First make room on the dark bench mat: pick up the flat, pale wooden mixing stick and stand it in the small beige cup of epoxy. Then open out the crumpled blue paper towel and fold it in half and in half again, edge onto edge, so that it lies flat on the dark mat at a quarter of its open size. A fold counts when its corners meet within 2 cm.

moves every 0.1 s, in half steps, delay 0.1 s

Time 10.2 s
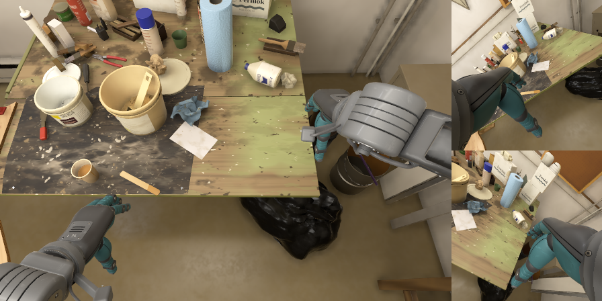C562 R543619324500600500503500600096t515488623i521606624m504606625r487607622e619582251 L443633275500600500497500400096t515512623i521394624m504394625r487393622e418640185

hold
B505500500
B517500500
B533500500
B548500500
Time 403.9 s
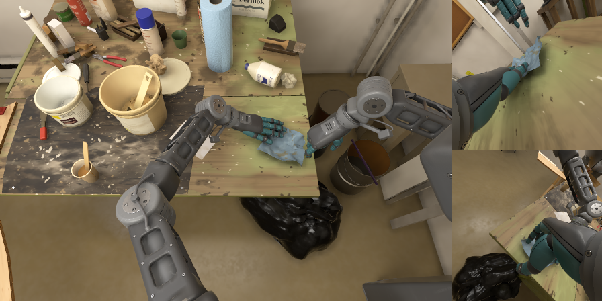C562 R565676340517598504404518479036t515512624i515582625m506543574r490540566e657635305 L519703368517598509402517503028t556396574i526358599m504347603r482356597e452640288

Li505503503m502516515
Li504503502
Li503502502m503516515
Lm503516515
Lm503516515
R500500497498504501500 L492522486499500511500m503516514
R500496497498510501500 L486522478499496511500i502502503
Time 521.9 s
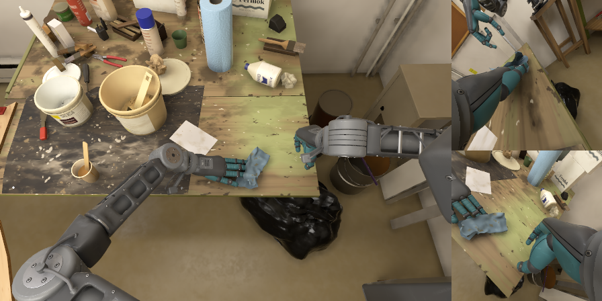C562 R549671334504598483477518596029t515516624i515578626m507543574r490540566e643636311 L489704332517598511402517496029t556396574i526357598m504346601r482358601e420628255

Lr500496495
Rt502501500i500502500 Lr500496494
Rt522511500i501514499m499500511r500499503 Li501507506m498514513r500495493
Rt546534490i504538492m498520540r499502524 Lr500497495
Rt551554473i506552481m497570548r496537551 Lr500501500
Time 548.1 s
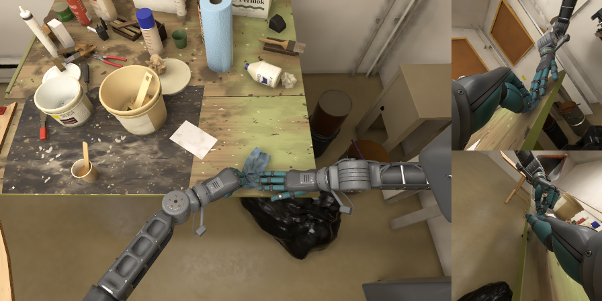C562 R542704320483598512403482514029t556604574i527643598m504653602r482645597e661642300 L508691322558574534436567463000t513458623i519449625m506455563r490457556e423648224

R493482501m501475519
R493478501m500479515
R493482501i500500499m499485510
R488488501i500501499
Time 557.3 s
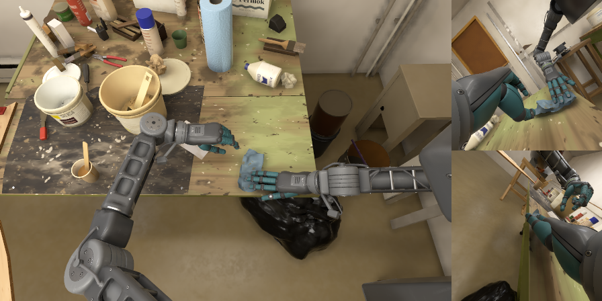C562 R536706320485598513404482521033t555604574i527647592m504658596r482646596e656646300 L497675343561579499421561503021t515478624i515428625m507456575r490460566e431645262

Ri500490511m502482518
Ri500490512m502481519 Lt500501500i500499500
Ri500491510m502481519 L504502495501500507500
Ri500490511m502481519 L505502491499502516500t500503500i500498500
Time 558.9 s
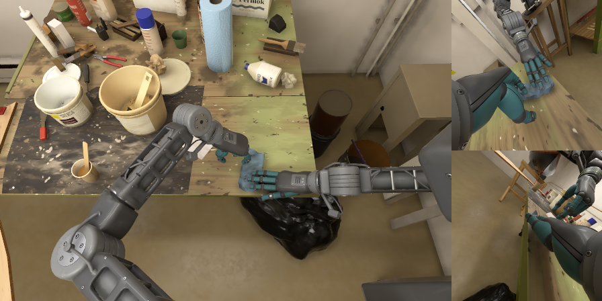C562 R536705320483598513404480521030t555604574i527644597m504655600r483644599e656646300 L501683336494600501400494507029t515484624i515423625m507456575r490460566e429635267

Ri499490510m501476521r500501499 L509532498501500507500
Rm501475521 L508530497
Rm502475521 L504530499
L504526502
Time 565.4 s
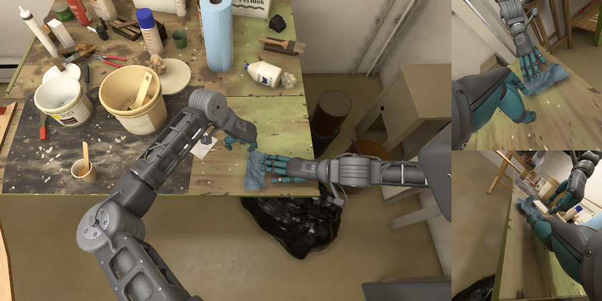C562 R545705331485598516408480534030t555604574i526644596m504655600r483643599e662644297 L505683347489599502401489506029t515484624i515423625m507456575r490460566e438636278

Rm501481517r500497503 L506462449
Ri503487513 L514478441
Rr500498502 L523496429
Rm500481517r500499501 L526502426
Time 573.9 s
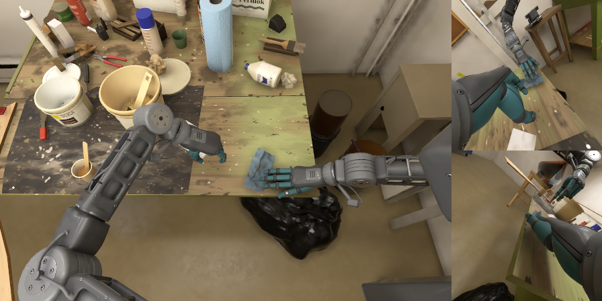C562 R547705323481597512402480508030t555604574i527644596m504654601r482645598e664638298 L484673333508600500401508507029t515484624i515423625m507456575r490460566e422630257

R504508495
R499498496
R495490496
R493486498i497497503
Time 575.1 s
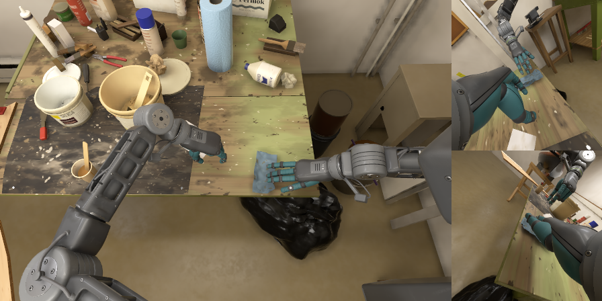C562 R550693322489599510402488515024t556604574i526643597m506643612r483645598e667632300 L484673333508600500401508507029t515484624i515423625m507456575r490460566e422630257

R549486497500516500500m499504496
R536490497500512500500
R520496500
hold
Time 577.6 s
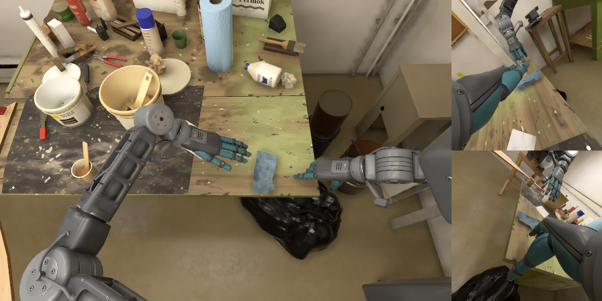C562 R561689322490599511404488527068t523492625i515606624m506544579r490540571e676630291 L484673333508600500401508507029t556397575i527357597m504347602r483355598e422630257

R496498501500504500500t493504501i500497501
R491494502500510500500t495513503i500491503m500500497r500501496
R481488502500518503500t499508501i500495501
R474482502501526504500i500497500
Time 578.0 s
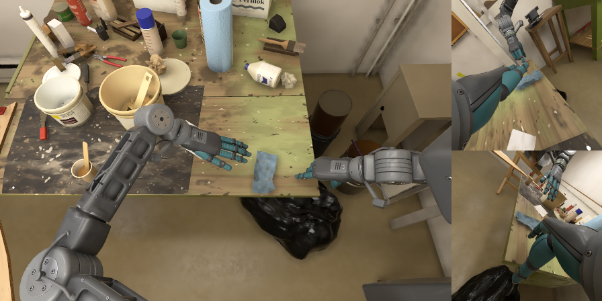C562 R560688322491599512406488531059t515497626i515598626m506544574r490540566e675630292 L484673333508600500401508507029t556397575i527357597m504347602r483355598e422630257

R467476503502534506500i500496499
R464474503501536507500t500501499
R462474504501538507500t500509499i500496498e462528522
R464474505501536507500t499504500i499500499
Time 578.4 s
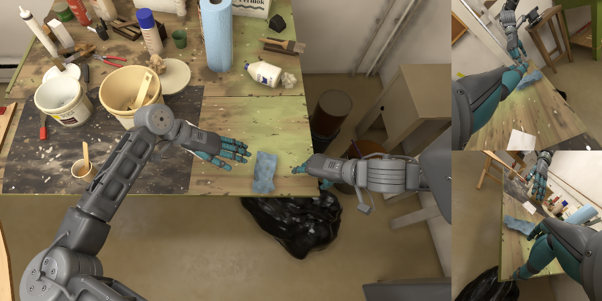C562 R554684323490598514416484551054t516499624i515591626m506543574r490540566e671636294 L484673333508600499401508507029t556397575i527357597m504347602r483355598e422630257

R464474505503536508500t499507500i499496500
R464476505502538506500t500507500i500492500
R462474504502538506500t500504500i500496500
R462474504501536507500
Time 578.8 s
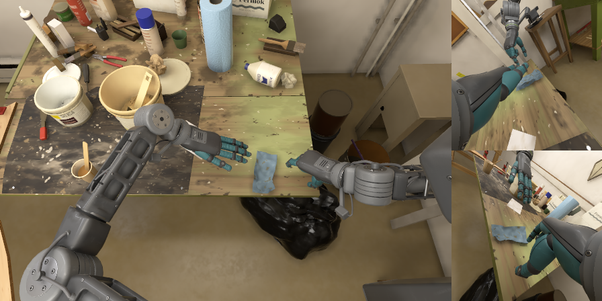C562 R546679324489598518433479571041t515508624i515585626m506543574r490540566e661642299 L484673333508600499401508507029t556397575i527357597m504347602r483355598e422630257

R462474504501536507500t500508500i500493500m500500499r500500499
R465474504502536506500t500504500i500495500m500500501r500500501
R468478502502532506500t500501500i500498500
R476484501501524504500t500510499i501490499m500500499r500500499
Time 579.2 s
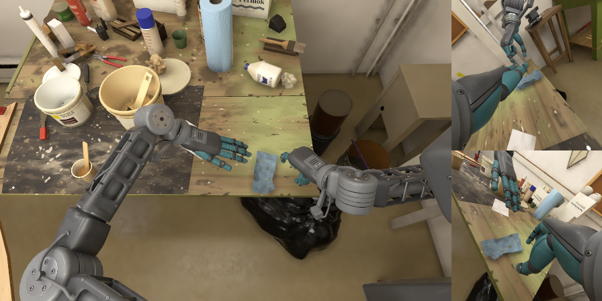C562 R539673325489597522453476585034t515513624i515580626m506543574r490540566e647648304 L484673333508600499401508507029t556397575i527357597m504347602r483355598e422630257

R486490501501514502500t500503500i500495500m500501500r501500500
R494496502501506502500t500503500i500495500
Rt500502500i500497500
R500500500500500500500t501512498i501487498m500500498r500500498
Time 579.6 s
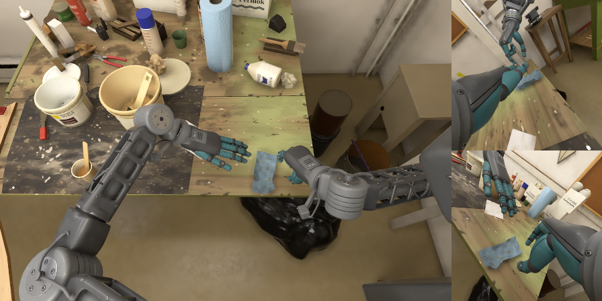C562 R536672325489597523462474589027t515517624i515575625m506544574r491540566e640650305 L484673333508600500401508507029t556397575i527357597m504347602r483355598e422630257

Rt500503500i500496500m500499500r499500500
Rt500498500i500504500
Rm500500501
hold
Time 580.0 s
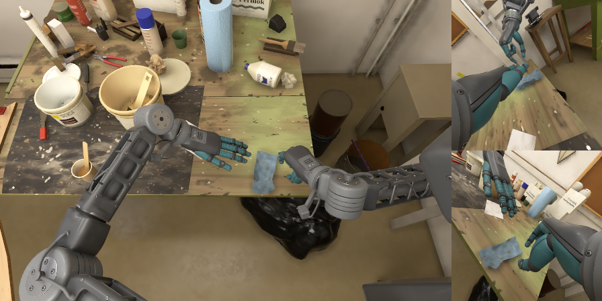C562 R536672325489597523462474589022t515521624i515572625m506543574r490540566e640650305 L484673333508600500401508507029t556397575i527357597m504347602r483355598e422630257

B496501500
B483503500
R500502497 B467505500
B454507500
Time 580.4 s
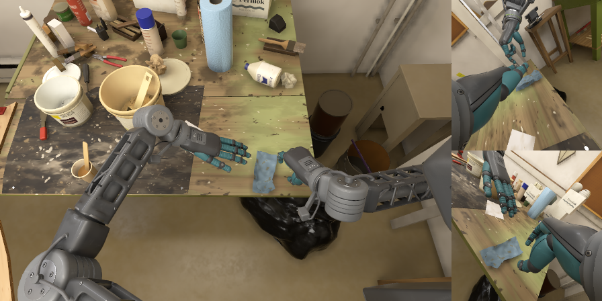C562 R536671323489597524462474589025t515519624i515574625m506544574r490540566e640650303 L484673331508600500401508507029t556397575i527357597m504347602r483355598e421630255

B451507500
B458506500
B475504500
hold
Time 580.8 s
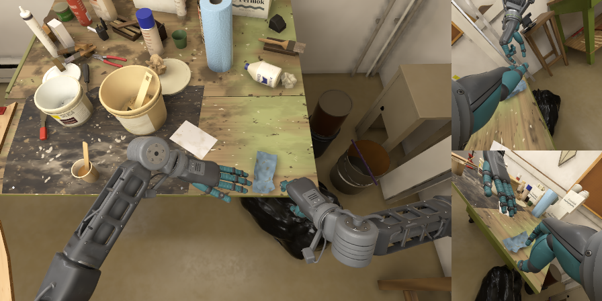C562 R536672303490597523462475589025t515519624i515574625m506544574r490540566e639650285 L484674310508600499401508507029t556397575i527357597m504347602r483355598e421630237

hold
hold
hold
hold
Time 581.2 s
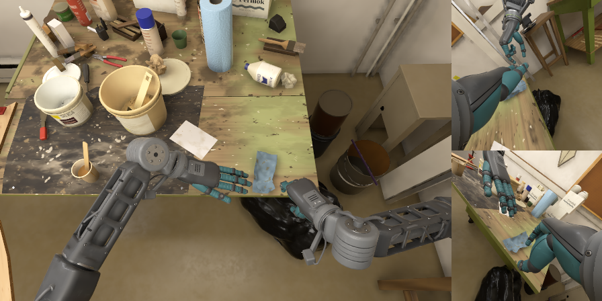C562 R536672303490597523462474589025t515519624i515574625m506544574r490540566e639650283 L484673311508600500401508507029t556397575i527357597m504347602r483355598e421630235

hold
hold
hold
hold
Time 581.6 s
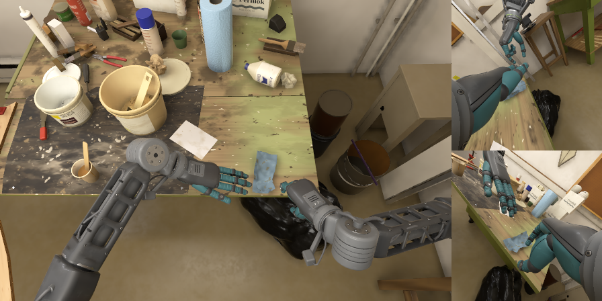C562 R536672303489597523462474589025t515519624i515574625m506544574r490540566e639650283 L483673311508600500401508507029t556397575i527357597m504347602r483355598e421630235

R501502494503502500500 L506506518502502499500
R500504490507502502500 L515514542503506498500
R501510482511504504500 L526524569505510496500
R501512479512506506500 L531530585506512498500
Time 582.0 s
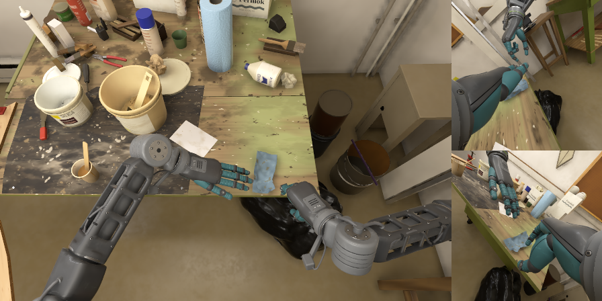C562 R535672302489596526463472588025t515519624i515574625m506544574r490540566e639651283 L485675316509600501401509509029t556397575i527357597m504347602r483355598e423632238

R502512476512506506500 L533534594508512497500
R501508482511506504500 L534536595508512497500
R500506487 L533536588508512497500
L533536578506512498500
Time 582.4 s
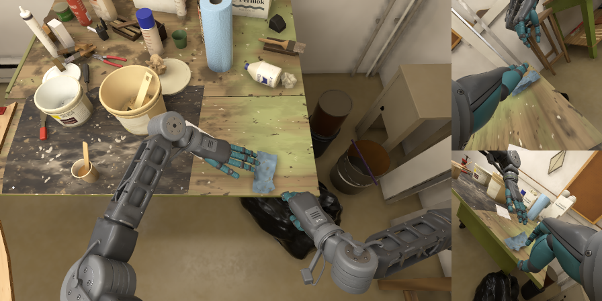C562 R536674298487593534468463587025t515519624i515574625m506544574r490540566e638654281 L492682334513599504402512518029t556397575i527357597m504347602r483355598e436637254

R502502499 L529536553
R502500499501500502500 L528540526e535504526
L523542510503500500500
R499500498500500500500 L519540505
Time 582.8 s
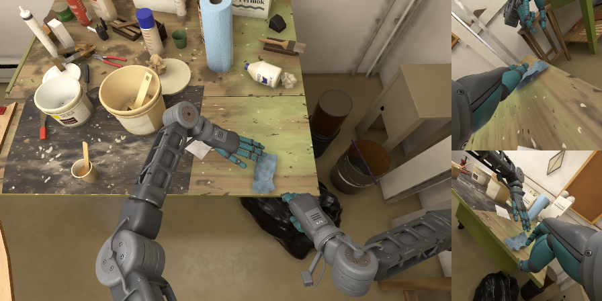C562 R536674297487593535468462587025t515519624i515574625m506544574r490540566e638655280 L499691344514599505403512523029t556397575i527357597m504347602r483355598e449639265

L512538503
L507536502
L498536501
L494536499
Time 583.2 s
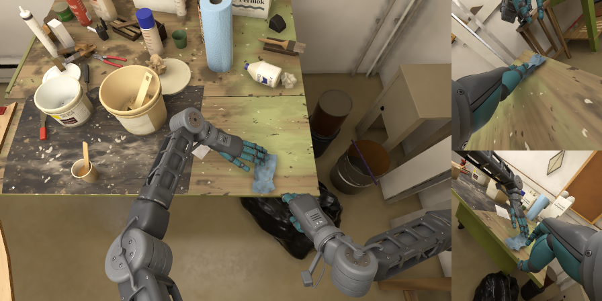C562 R536674298487593535468463587025t515519624i515574625m506544574r490540566e638655280 L500697344514599506403512523029t556397575i527357597m504347602r483355598e451641265

L490536500
L486536501
L487530500500498500500
L486524495498496501500m500502503
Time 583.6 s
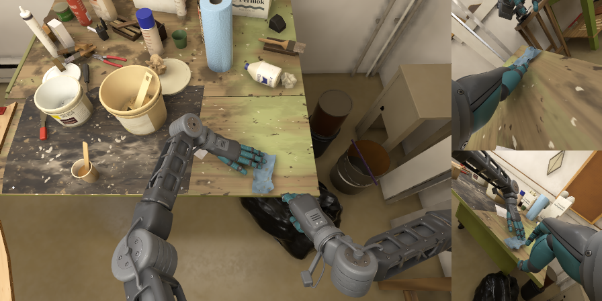C562 R536674298487593535468463587025t515519624i515574625m506544574r490540566e638655280 L499704345515599506403513523032t556397575i527355594m504343598r483355598e454643266

L483518485500492503500i500503504m500505506
L479514476499486506500i500504506m500507508
L474510467501482507500i501505507m501508510r500502502
L475512464501482507500i501506508m501509511
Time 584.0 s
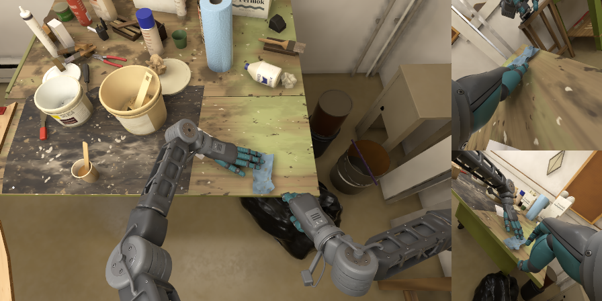C562 R536674298487593535468463587025t515519624i515574625m506544574r490540566e638655280 L496705342516598507402515516034t556397575i526353592m503342596r482354596e450645262

L476512463499484506500i502507508m502510511r500502502e450500455
L477514464499484506500i502507508m502510512
L476514463499484506500i502507508m502511512
L478514462499482508500i502508508m502511512r500499500
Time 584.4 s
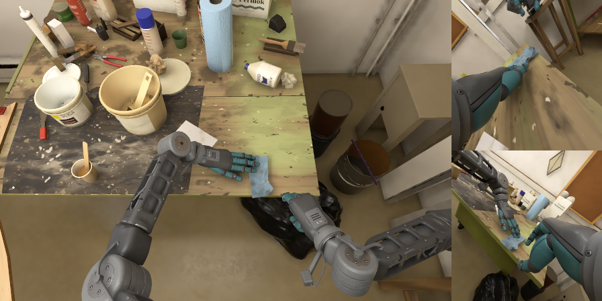C562 R536674298487593535468463587025t515519624i515574625m506544574r490540566e638655280 L492704337516598509401516504032t556397575i526354594m503343598r482356598e440646254

R498504497503500500500 L478514462499482508500i503508509m503512512
R495508494506500501500 L478516462499482508500m503512513
R490514490510502503500 L476518460499484508500i503508508r500500499
R487516487512502506500 L478516459497484510500m503512513r500499498
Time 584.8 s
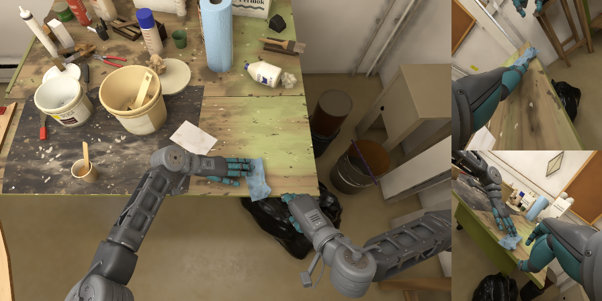C562 R535675298487592537468460586025t515519624i515574625m506544574r490540566e638655280 L489704331515598511402516491031t556397575i526355596m504345600r482355597e433645244

R486520488515502506500 L480516458497482510500i503508508r500500499
R485520487515502506500 L481518459497482510500i503508508m502513513r500500501
R485520487515502506500e482510496 L480520458496482508500
R485520487515502506500 L481520459496484508500
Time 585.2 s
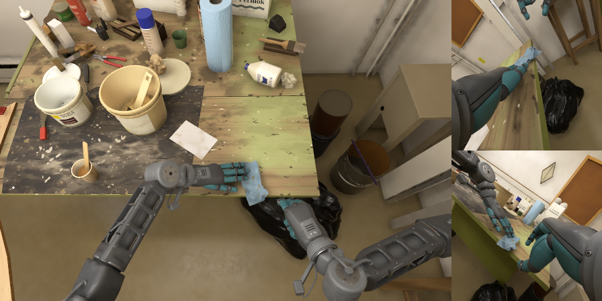C562 R532679296484587547471451582025t515519624i515574625m506544574r490540566e635658279 L486704325514598513404516478030t556397575i527357596m505345601r482354597e426643235

R486520488515502506500 L482526464497486510500m502513513r501500500
R485520487515502506500 L482530471496492511500r500501500
R489518489514502505500 L482534476m501514513
R490512490510502503500 L484536482i502509510m501515515
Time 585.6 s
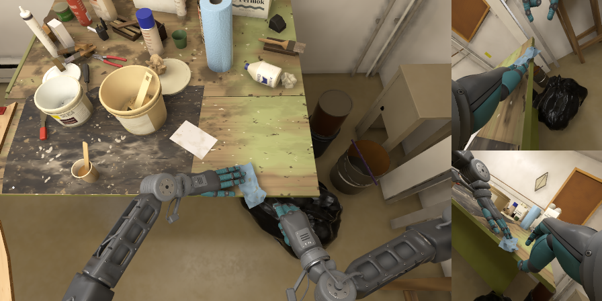C562 R529683294481580557474440576025t515519624i515574625m506544574r490540566e631661277 L483705321514598515406518470032t556397575i527355594m505344599r482356598e422641228

R495506494504500502500 L488534484494500512500m501517516
L491532485
R499502496 Lm501519519r500500501
Li502512513m501520520
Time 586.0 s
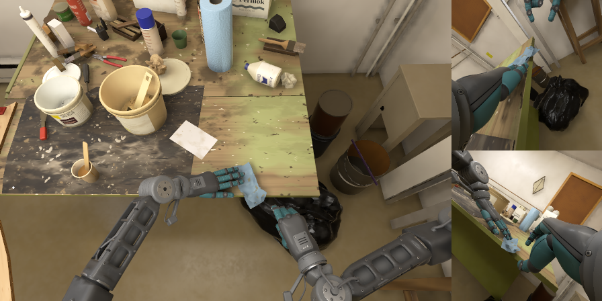C562 R528683294480579558475438575025t515519624i515574625m506544574r490540566e631662277 L483705320515598515407519469033t556397575i527353593m505343597r482355597e422642227

Lm501521520
Li502513514m501522521
Li502514514m501523521
Li502514514m501524522r500501501
R501502494 Li501514515m501524522r500501500
Li501515515m501525522
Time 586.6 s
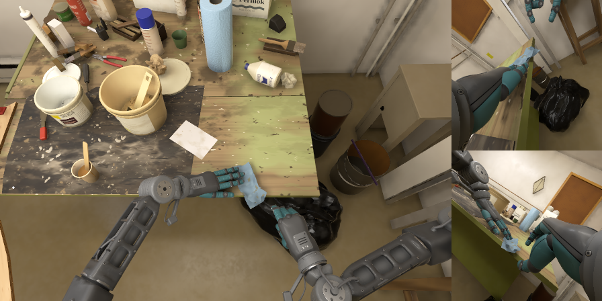C562 R528683294480579558475438575025t515519624i515574625m506544574r490540566e630662277 L483705320516598516407520470032t556397575i527355595m505344599r482356598e422642227

hold
Li501514513m501525522r500499500
Li501514513m501526521
R494504502 Li501515514m501526521
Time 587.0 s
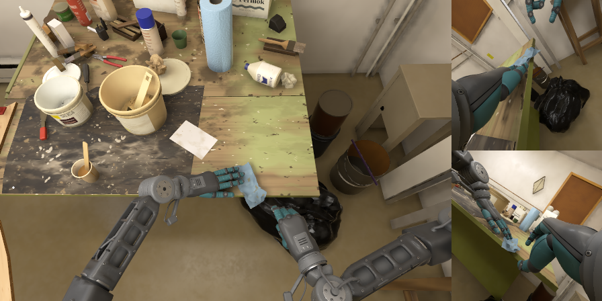C562 R528683294480579558475438575025t515519624i515574625m506544574r490540566e631662277 L483705321516597516407520470031t556397575i527356596m505345600r482354597e422642227

R487514513500498500500 Li501515514r500500499
R480522523503498500500 Li501515514m501526521r500499498
R477528528503496500500e492494506
R473532531504494502500e491492507 Li501515514r500499498
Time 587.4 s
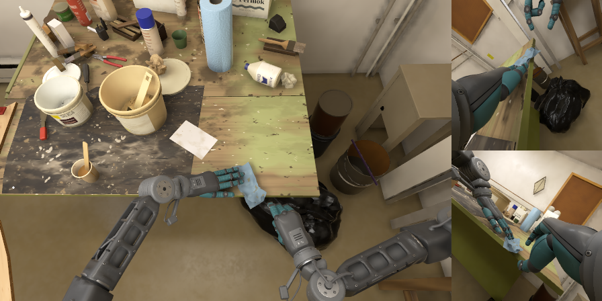C562 R526686298480578559474438574025t515519624i515574625m506544574r490540566e630662277 L484705321516597516407521470030t556397575i527356597m504346601r482356599e422642227

R473532534e491494507 Lm501526521r500498497
R474528535501496502500e489498506 Lr500498497
R477520533e489496506
R482512532501498502500 Lm501526522
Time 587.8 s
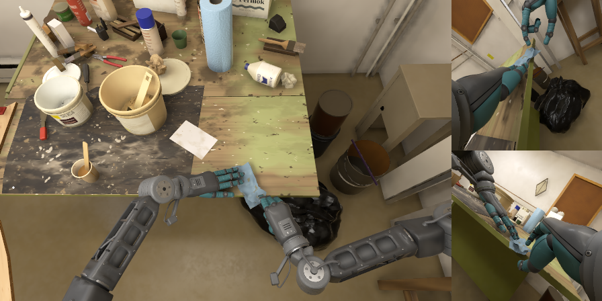C562 R521692305477577560472436572025t515519624i515574625m506544574r490540566e628661278 L483705321516597516407521470030t556397575i527356597m504346601r483357600e422642227

R482506529
R485500527t500503500i500498500 Lm500526522
R489494521t500509499i500492499m500500498r500500498
R493488513t500502500i500499500m499500500r501500500 Li500515513m500527521
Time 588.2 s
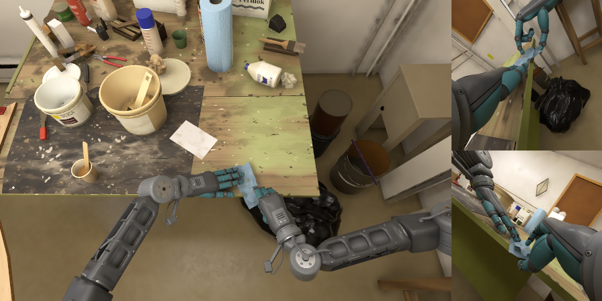C562 R518693312477576560472436571023t515520624i515573625m506544574r490540566e626660279 L483705321517597516407521470030t556397575i527357597m505346602r483357600e422641227

R496484505t501508499i501493499m500500499r500500499
R498484501t500502501i500498501m500500501r500500501
R498488501i499498501m500500501
R496494501t499501501i499498501
